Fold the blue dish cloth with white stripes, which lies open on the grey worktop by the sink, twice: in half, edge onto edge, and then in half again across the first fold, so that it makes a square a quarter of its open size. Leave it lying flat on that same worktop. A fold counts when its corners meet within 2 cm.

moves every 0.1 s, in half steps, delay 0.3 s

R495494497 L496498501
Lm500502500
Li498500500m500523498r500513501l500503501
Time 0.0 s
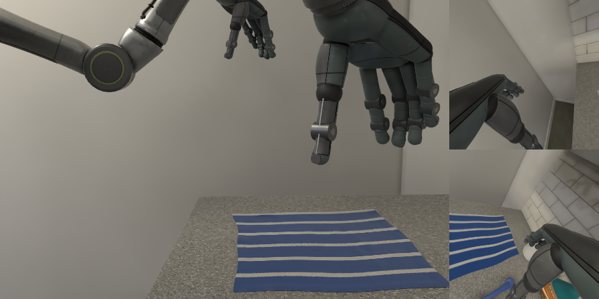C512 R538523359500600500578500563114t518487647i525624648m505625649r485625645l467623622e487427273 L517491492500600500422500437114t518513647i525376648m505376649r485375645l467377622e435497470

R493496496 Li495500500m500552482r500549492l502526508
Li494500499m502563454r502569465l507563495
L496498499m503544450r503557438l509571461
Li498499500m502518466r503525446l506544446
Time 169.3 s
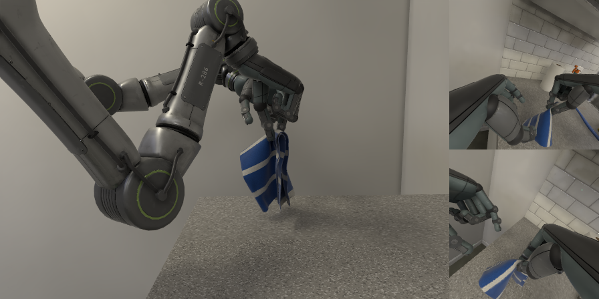C512 R525533441499599512600500509000t518546649i520563650m508554574r488551566l474550560e465544387 L523528468493562421400500509038t518483648i518405650m507448589r488453579l475453571e421512489

hold
hold
hold
hold
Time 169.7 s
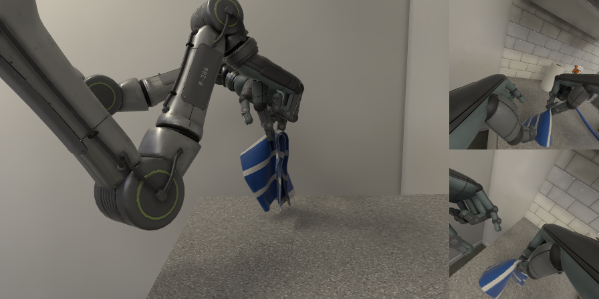C512 R525533441499599512600500509000t518546649i520563650m508554574r488551566l474550560e465544387 L523528468493562422400500509038t518483648i518405650m507448589r488453579l475453571e421512489

hold
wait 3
R502498506499508498500 L498500507497496495500
R505498513499516496500 L499504513496490491500
R509498520498522492500 L499508521493486487500
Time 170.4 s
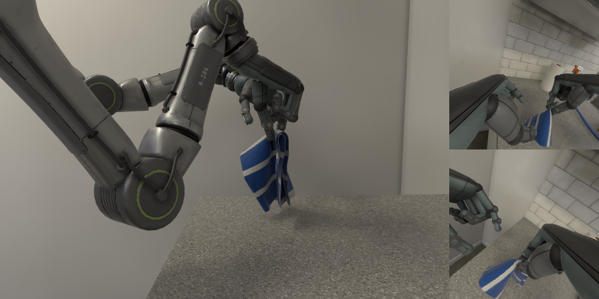C512 R525533441499599512600500509000t518546649i520563650m508554574r488551566l474550560e465544387 L523528468493562422400500509038t518483648i518405650m507448589r488453579l475453571e421512489

R511498526497526490500 L498510525490482484500
R512498528496528491500 L499510527489482482500
R513498527496530491500 L499510527489480482500t500499500i500501500
R513500527496532491500 L501510527489480482500
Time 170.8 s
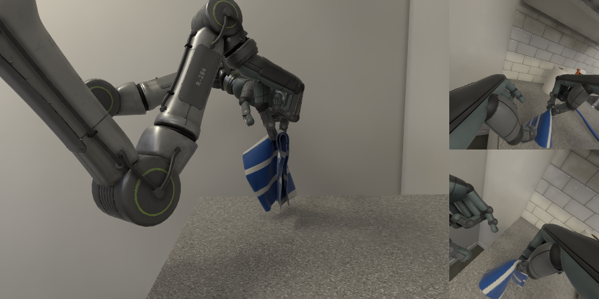C512 R527533443502599512600498499000t518546649i520563650m508554574r488551566l474550560e462543392 L524530471502559419400506502038t518483648i518405650m507448589r488453579l475453571e418516489

R515500527497532488500 L501512527489480482500
R515498527497532488500 L500512525489482482500
R515498527497530488500 L500512525489482482500
R513498527497530490500 L500512525489480482500
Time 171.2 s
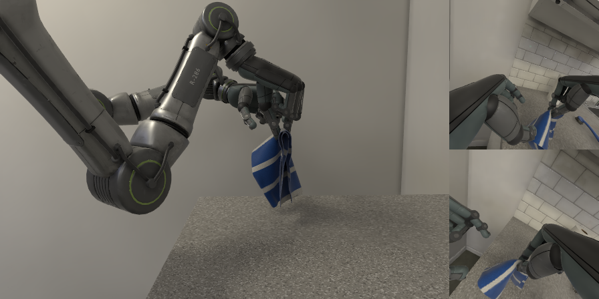C512 R530533447508599508598493482000t518546649i520563650m508554574r488551566l474550560e458541401 L525531475516553417402516491037t518482648i518406650m507448589r488453579l475453571e413522489

R513500527497530490500 L502512524489480482500
R515500527497530490500 L502512524489480482500
R515500527497530488500 L502512524489482482500i500501500
R515498527495530489500 L502514524489480482500t500499500
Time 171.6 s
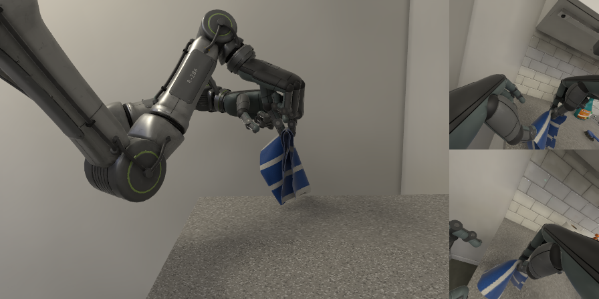C512 R533534452515599505593488466000t518546649i520563650m508554574r488551566l474550560e456538408 L527533479530546416405524480037t518482648i518406650m507448589r488453579l475453571e408527488

R515498527496530491500 L500514525489480482500i500501500
R516498529497530490500 L502512524489480482500
R515500527497530490500 L502512522489482482500
R512500524497528490500 L503510518492484484500
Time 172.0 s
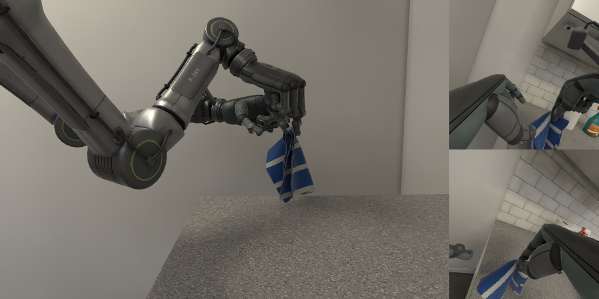C512 R536534456521598500585482451000t518546649i520563650m508554574r488551566l474550560e456534414 L528535483542538418411532468036t518482648i518407650m507448589r488453579l475453571e404530487

R511498518498522492500 L502508516492486486500
R507498511498514494500
L497502505
hold
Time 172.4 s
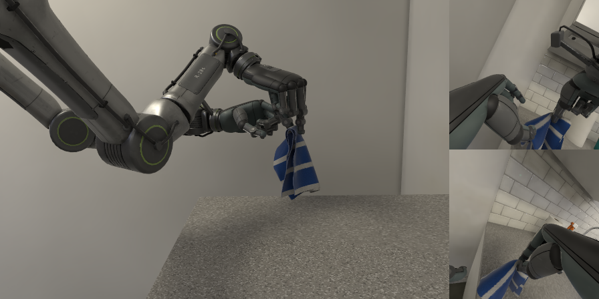C512 R539534460525597495575477438000t517546649i520563650m508554574r488551566l474550560e459529419 L529537487553529420417538459036t518481648i518407650m507448589r488453579l475453571e402533486

hold
hold
hold
hold
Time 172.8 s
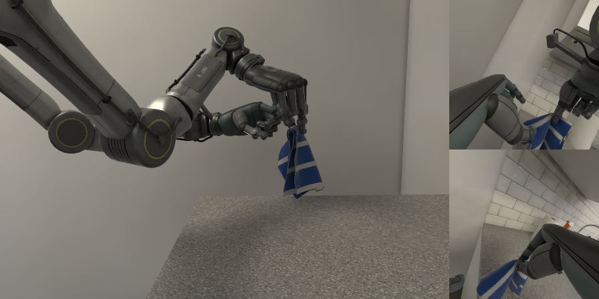C512 R540534461526596494573476436000t517546649i520563650m508554574r488551566l474550560e459528419 L529537488555527421419539457036t518481648i518407650m507448589r488453579l475453571e402533485

hold
hold
hold
hold
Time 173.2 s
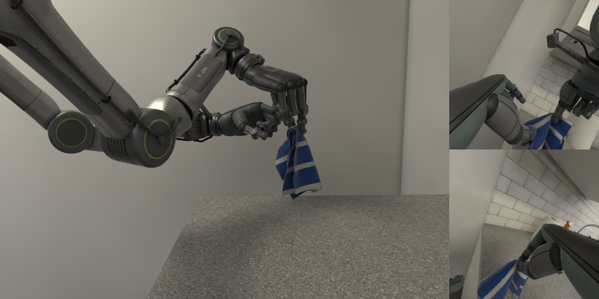C512 R540534461526596494573476436000t517546649i520563650m508554574r488551566l474550560e459528419 L529537488555527421419539456036t518481648i518407650m507448589r488453579l475453571e402533485

R499498498
hold
hold
hold
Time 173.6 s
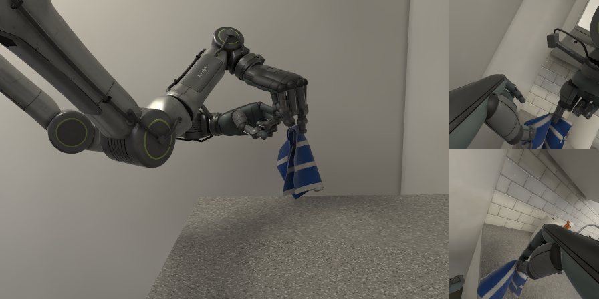C512 R540534461526596494573476436000t517546649i520563650m508554574r488551566l474550560e459528419 L529537488555527421419539457036t518481648i518407650m507448589r488453579l475453571e402533485

hold
hold
hold
hold
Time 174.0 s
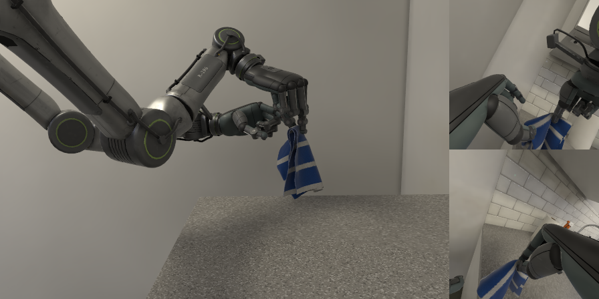C512 R540534461526596494573476436000t517546649i520563650m508554574r488551566l474550560e460528419 L529537488555527421419539457036t518481648i518407650m507448589r488453579l475453571e402533485

hold
hold
hold
hold
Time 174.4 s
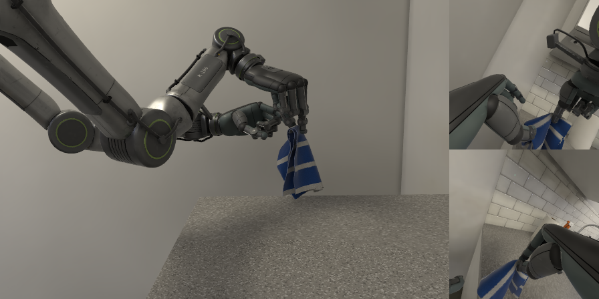C512 R540534461526596494573476436000t517546649i520563650m508554574r488551566l474550560e460528419 L529537488555527421419539457036t518481648i518407650m507448589r488453579l475453571e402533485

hold
hold
hold
hold
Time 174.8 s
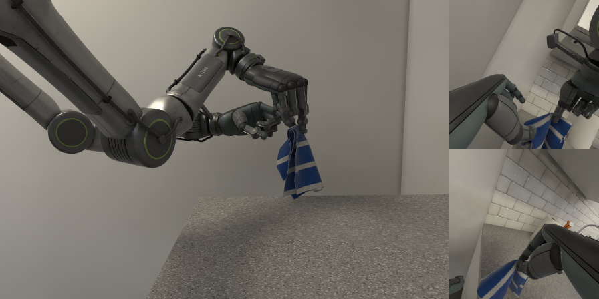C512 R540534461526596494573476436000t517546649i520563650m508554574r488551566l474550560e460528419 L529537488555527421419539457036t518481648i518407650m507448589r488453579l475453571e402533485

hold
hold
hold
hold
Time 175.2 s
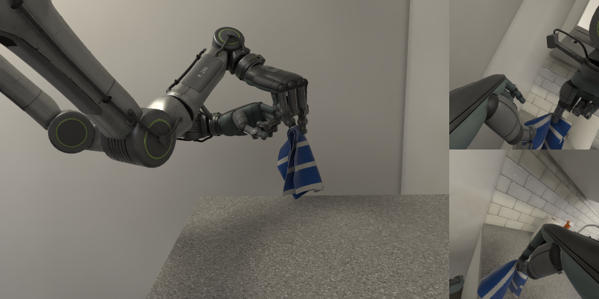C512 R540534461526596494573476436000t517546649i520563650m508554574r488551566l474550560e459528419 L529537488555527421419539457036t518481648i518407650m507448589r488453579l475453571e402533485

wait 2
L500504492495500503500
L503512487487500507500
L506520482482500511500
L508522481481500513500
L508524481481500513500
L508524481481500513500
L508524481481500513500
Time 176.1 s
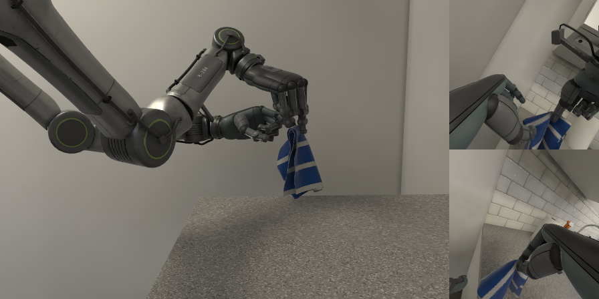C512 R540534461526596494573476436000t517546649i520563650m508554574r488551566l474550560e459528419 L530540486554523419417531454036t518481648i518407650m507448589r488453579l475453571e403533484

L509524479481500513500
L510520477484500510500
L513516472488500509500
L515512469
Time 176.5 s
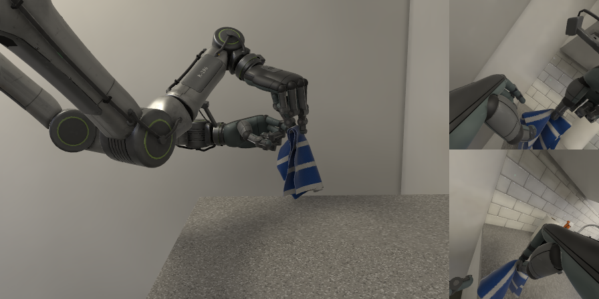C512 R540534461526596494573476436000t517546649i520563650m508554574r488551566l474550560e459528419 L532544483552518417415520451036t518481648i518407650m507448589r488453579l475453571e404532483

L518508464
L518506464
L516502465500500500500
L510502477
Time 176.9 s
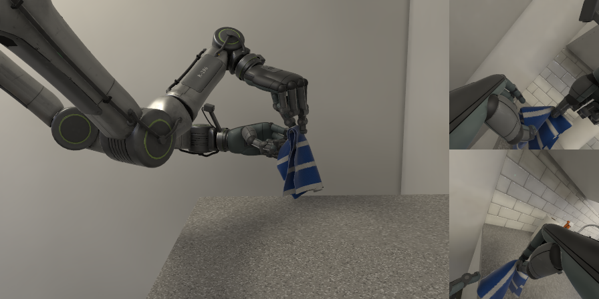C512 R540534461526596494573476436000t517546649i520563650m508554574r488551566l474550560e459528419 L535547479551515416414514450036t518481648i518407650m507448589r488453579l475453571e407530481

L505498486
hold
hold
hold
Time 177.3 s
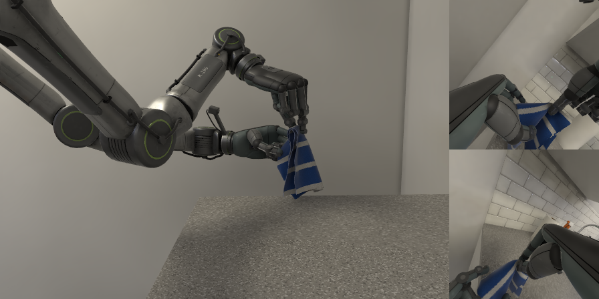C512 R540534461526596494573476436000t517546649i520563650m508554574r488551566l474550560e459528419 L538548474551515416414513450036t518481648i518407650m507448589r488453579l475453571e409529479

hold
hold
L495496497
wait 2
L495494497
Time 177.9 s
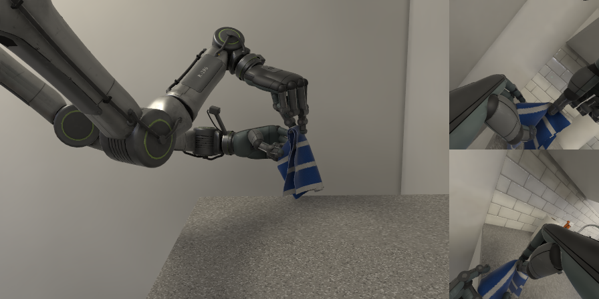C512 R540534461526596494573476436000t517546649i520563650m508554574r488551566l474550560e459528419 L538548474551515416414513450036t518481648i518407650m507448589r488453579l475453571e409529479

Lt500499500i500503500
Lt500495500i500506500
Li500506500
Lt500495500i500506500
Lt500496500i500507500
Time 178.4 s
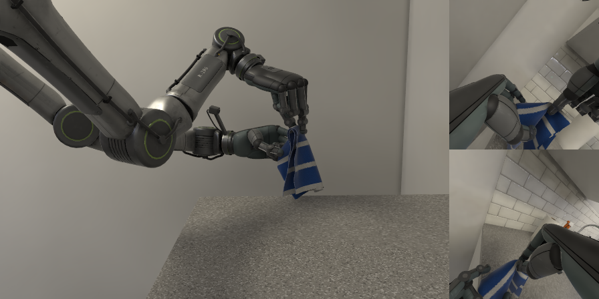C512 R540534461526596494573476436000t517546649i520563650m508554574r488551566l474550560e459528419 L538548474551515416414513450035t518481648i518409650m507448589r488453579l475453571e409529479

Lt500496500i500507500
Lt500496500i500507500
Lt500495500i500507500
Lt500495500i500507500
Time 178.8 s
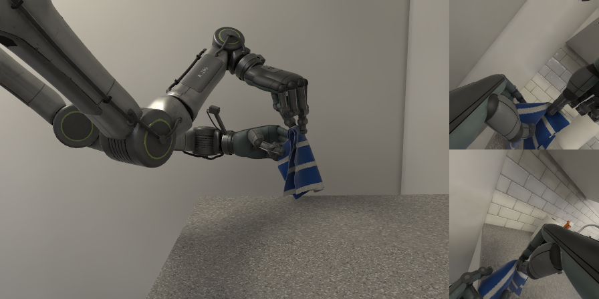C512 R540534461526596494573476436000t517546649i520563650m508554574r488551566l474550560e459528419 L538548474551515416414513450024t518475648i518417650m507448589r488453579l475453571e409529479

Lt500495500i500507500
Lt500495500i501507500
Lt500494500i501508500
Lt500494500i501508500
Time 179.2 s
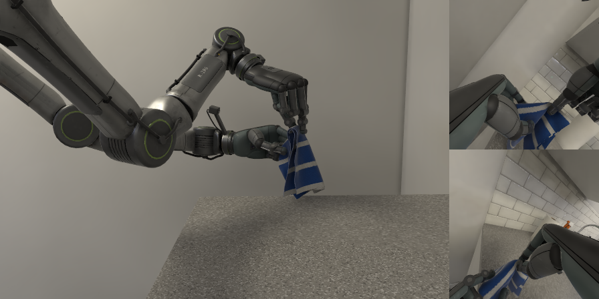C512 R540534461526596494573476436000t517546649i520563650m508554574r488551566l474550560e459528419 L538548474551515416414513450015t518469648i518425650m507448589r488453579l475453571e409529479

Lt500494499i501508499
Lt500494499i501508498
Lt500495500i501506498
hold
